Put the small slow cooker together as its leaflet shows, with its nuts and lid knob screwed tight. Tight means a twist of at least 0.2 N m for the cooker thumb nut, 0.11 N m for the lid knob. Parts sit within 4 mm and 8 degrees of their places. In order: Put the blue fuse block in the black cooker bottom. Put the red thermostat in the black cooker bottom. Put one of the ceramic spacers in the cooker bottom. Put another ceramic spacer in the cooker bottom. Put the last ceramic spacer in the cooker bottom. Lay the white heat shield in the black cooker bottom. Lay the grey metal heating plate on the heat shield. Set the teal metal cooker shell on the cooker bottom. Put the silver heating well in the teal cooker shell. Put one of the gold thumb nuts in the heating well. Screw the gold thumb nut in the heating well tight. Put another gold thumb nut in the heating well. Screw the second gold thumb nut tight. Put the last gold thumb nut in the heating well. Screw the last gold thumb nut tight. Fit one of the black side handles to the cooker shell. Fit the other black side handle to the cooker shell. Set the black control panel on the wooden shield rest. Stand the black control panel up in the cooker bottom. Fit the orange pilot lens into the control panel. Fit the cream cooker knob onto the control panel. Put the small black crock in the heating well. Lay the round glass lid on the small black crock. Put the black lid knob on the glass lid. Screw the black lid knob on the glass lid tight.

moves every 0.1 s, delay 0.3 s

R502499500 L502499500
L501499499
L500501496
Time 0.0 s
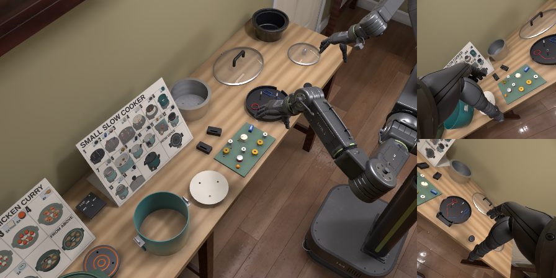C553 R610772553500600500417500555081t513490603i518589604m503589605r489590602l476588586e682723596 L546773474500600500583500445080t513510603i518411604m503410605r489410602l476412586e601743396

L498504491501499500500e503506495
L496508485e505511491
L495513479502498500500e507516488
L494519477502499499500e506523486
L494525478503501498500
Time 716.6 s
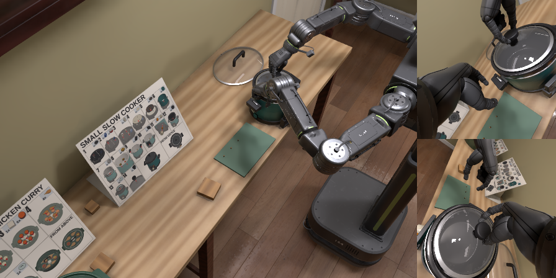C553 R559799555500600501409500458013t499521605i527555605m505537558r491535552l482534546e644759605 L543802522500600500549500413022t513485605i513437605m505464562r492466555l482467550e588772436

Rt514517495i494486495
Rt512518495i495485495
hold
Rt503500500i496501500
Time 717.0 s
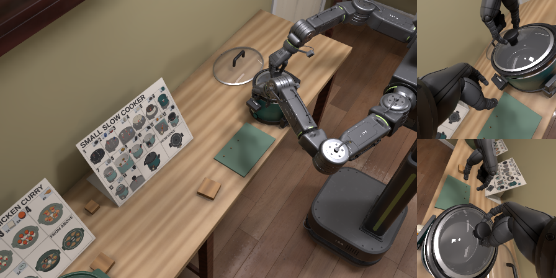C553 R559800555500600501409500458019t507517605i519559605m505537558r491535552l482534546e644759605 L543802522500600500549500413022t513485605i513437605m505464562r492466555l482467550e588772436

Rt501497499i498504500
Rt500496499i499505500
Rt496498500i504503500
Rt489500500i511500500
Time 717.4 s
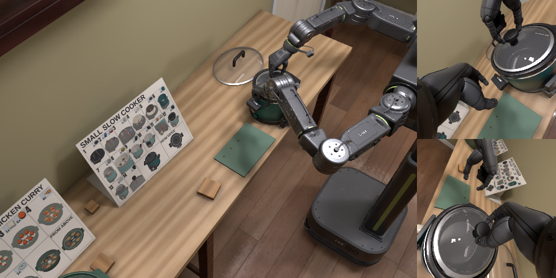C553 R559800555500600501409500458021t514515605i512561605m505537558r491535552l482534546e644759605 L543802522500600500549500413022t513485605i513437605m505464562r492466555l482467550e588772436

Rt483505500i516495500
Rt484508499i515492500
Rt492510500i507491500
Rt503513500i498488498
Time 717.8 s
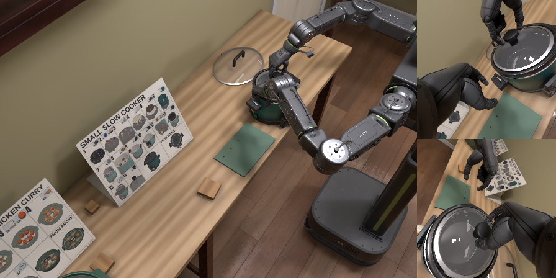C553 R559800555500600501409500458025t507513605i519564605m505537558r491535552l482534546e644759605 L543802522500600500549500413022t513485605i513437605m505464562r492466555l482467550e588772436

Rt511516500i492484496
Rt515512500i492487496
hold
Rt514511499i492488496
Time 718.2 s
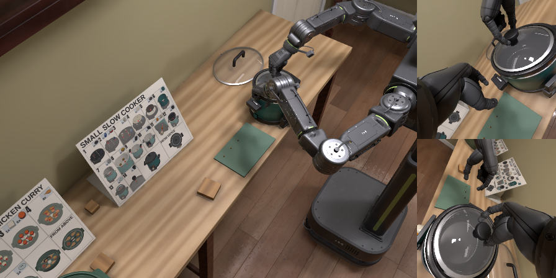C553 R559800555500600501409501458011t496522605i528554605m505537558r491535552l482534546e644759605 L543802522500600500549500413022t513485605i513437605m505464562r492466555l482467550e588772436

Rt514512498i492488495
Rt514514497i491488495
Rt514515496
Rt514516496i493486495
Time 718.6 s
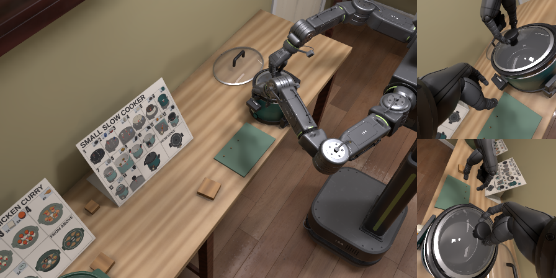C553 R559800555500600501409500458014t500520605i526555605m505537558r491535552l482534546e644759605 L543802522500600500549500413022t513485605i513437605m505464562r492466555l482467550e588772436

Rt512518495i494485495
Rt511518495
Rt505501500i496501500
Rt502498499i498503500
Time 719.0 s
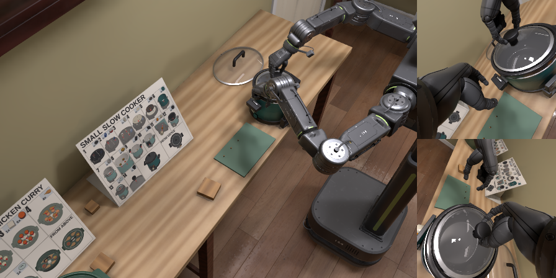C553 R559800555500600501409500458020t510516605i516560605m505537558r491535552l482534546e644759605 L543802522500600500549500413022t513485605i513437605m505464562r492466555l482467550e588772436

Rt501496500i499505500
Rt499497500i501503500
Rt492499500i508501500
Rt485503500i515497500
